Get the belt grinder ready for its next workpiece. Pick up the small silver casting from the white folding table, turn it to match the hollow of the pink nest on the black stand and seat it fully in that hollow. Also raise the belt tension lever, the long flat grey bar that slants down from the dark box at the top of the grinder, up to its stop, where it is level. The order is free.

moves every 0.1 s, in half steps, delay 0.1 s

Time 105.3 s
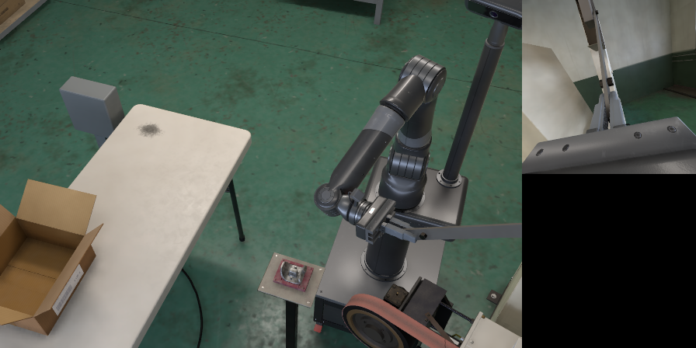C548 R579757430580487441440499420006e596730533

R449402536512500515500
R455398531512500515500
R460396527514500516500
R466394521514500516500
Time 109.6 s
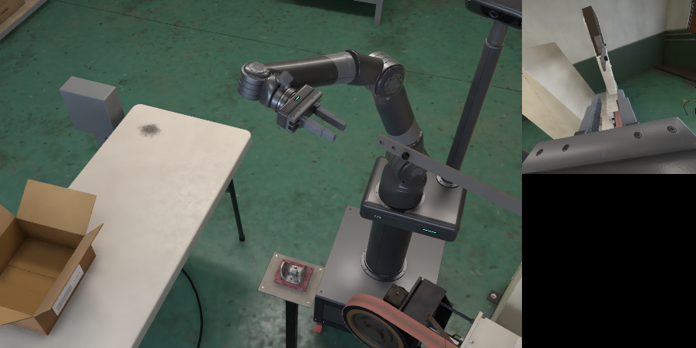C548 R535708463579515441440500420030e572734543

hold
hold
hold
hold
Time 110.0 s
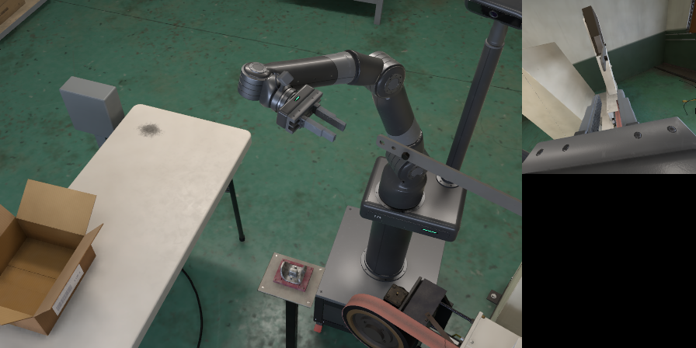C548 R535708463579515441440500420030e572734543

done
